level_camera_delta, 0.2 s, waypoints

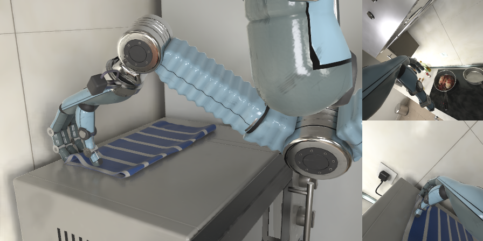R -180 230 612, 6 100 -4, -81 7 58, 54, tips 16 55 128, 25 125 127, 7 125 127, -11 125 122, -28 128 106. L -43 4 56, 0 100 0, 97 0 22, 108, tips 16 -23 126, 25 -155 127, 7 -155 127, -11 -156 122, -28 -156 103. Camera 1523, -1 27 96, 100 2 0

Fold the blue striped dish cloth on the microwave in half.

R498499502500500500495t500504500i500496500m500499500r500494500l500493500 L500500500
